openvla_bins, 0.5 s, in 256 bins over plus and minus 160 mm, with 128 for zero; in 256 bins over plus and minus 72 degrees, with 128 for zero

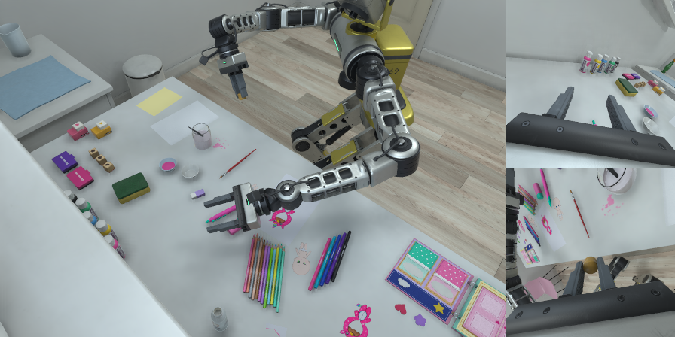R -38 -243 1109, 29 91 31, -51 -13 85, 24. L -109 123 878, -96 27 11, -18 -84 52, 60. Camera 837, -1 -65 -76

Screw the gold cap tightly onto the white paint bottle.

120 113 139 148 116 133 42 142 184 96 126 109 102 140
